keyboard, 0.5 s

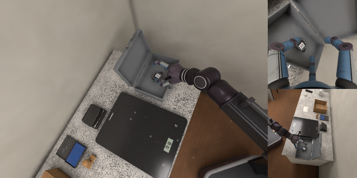R 13 619 351, -64 57 52, 33 -41 85, 77, tips 0 -46 147, 40 23 147, -41 23 147. Camera 726, -18 91 38, 98 19 0

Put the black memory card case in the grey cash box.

> d25 r9 s21 i1 j2
